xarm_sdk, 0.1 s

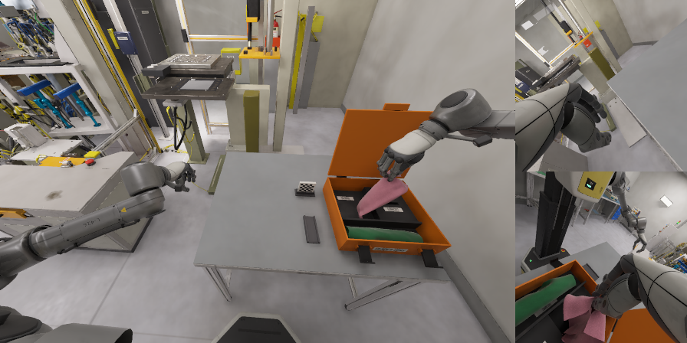R 549 -398 1050, -1 0 -100, -31 95 0, 0, tips 16 38 134, 24 52 135, 6 52 135, -11 51 132. L 570 303 938, 17 -1 -98, -98 7 -18, 27, tips 15 -29 134, 25 -72 135, 6 -72 135, -11 -72 132. Base. Camera 136 4 1450, 71 4 -70, 6 -100 0
right.set_servo_cartesian([548.8, -398.0, 1050.4, -180.0, -0.7, -161.7])
right.set_gripper_position(0)
right.move_thumb(16.4, 37.7, 134.2)
right.move_index(24.3, 51.6, 134.9)
right.move_middle(5.8, 51.9, 135.0)
right.move_ring(-11.1, 51.2, 131.6)
left.set_servo_cartesian([569.8, 303.3, 938.2, -169.9, 0.0, -94.2])
left.set_gripper_position(223)
left.move_thumb(15.0, -29.0, 134.0)
left.move_index(24.7, -72.4, 135.0)
left.move_middle(6.2, -72.4, 135.2)
left.move_ring(-11.2, -72.5, 131.6)
base.move(0.0, 0.0, 0.0)

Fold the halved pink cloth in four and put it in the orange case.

right.set_servo_cartesian([556.7, -371.8, 1032.0, -179.9, -0.2, -164.1])
right.move_thumb(18.4, 55.1, 128.0)
right.move_index(21.9, 42.1, 130.9)
right.move_middle(6.2, 47.4, 132.6)
left.set_servo_cartesian([570.0, 303.5, 938.2, -169.9, -0.1, -94.2])
left.set_gripper_position(226)
left.move_thumb(14.8, -28.8, 134.1)
left.move_index(24.8, -72.1, 134.8)
left.move_middle(6.1, -72.7, 135.1)
left.move_ring(-11.2, -71.9, 131.4)
